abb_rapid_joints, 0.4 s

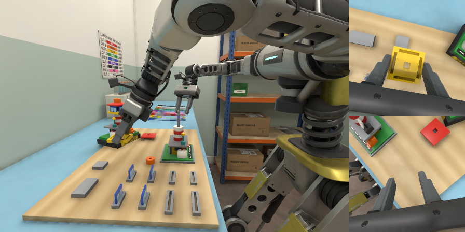R joints 87 81 -93 126 -83 58 -20, 379 -230 125, 23 44 -87, 89 -47 0, 42. L joints 100 24 -111 96 -114 65 83, 546 77 108, 50 1 -86, 3 -100 0, 57. Torso joints 378. Base. Camera 349 543 274, 8 -97 -22, -100 -8 0
T_ROB_R: MoveAbsJ [87.4,81.0,-92.8,126.4,-83.5,57.5,-19.9], vmax, fine, tool0;
T_ROB_R: g_MoveTo 42.5;
T_ROB_L: MoveAbsJ [100.2,23.8,-111.2,96.4,-114.0,65.2,83.0], vmax, fine, tool0;
T_ROB_L: g_MoveTo 57.3;
Set_torso [377.8];
Set_base [0.0,0.0,0.0];

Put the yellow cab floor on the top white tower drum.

T_ROB_L: MoveAbsJ [106.6,21.7,-105.7,109.5,-109.2,76.1,93.3], vmax, fine, tool0;
T_ROB_L: g_MoveTo 47.4;
